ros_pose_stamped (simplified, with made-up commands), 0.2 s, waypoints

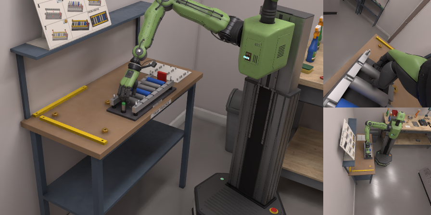R 500 -389 55, 0 0 -100, 96 28 0, 33, tips 15 23 124, 22 71 126, 4 70 125, -13 71 122. Base. Camera 1614 892 964, -63 -60 -49, -71 70 5
pose: {position: {x: 0.5000, y: -0.3889, z: 0.0546}, orientation: {x: -0.599, y: -0.801, z: 0.003, w: 0.000}}
gripper: {position: 0.0329}
thumb: {thumb_x: 0.0152, thumb_y: 0.0226, thumb_z: 0.1242}
index: {index_x: 0.0219, index_y: 0.0707, index_z: 0.1257}
middle: {middle_x: 0.0043, middle_y: 0.0704, middle_z: 0.1254}
ring: {ring_x: -0.0131, ring_y: 0.0709, ring_z: 0.1217}
base: {forward: 0.0000, left: 0.0000, turn_left: 0.000}

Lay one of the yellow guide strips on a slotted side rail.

pose: {position: {x: 0.5003, y: -0.3887, z: 0.0614}, orientation: {x: -0.585, y: -0.811, z: -0.011, w: 0.002}}
gripper: {position: 0.0335}
thumb: {thumb_x: 0.0153, thumb_y: 0.0221, thumb_z: 0.1243}
index: {index_x: 0.0220, index_y: 0.0704, index_z: 0.1257}
middle: {middle_x: 0.0043, middle_y: 0.0706, middle_z: 0.1253}
ring: {ring_x: -0.0131, ring_y: 0.0713, ring_z: 0.1217}
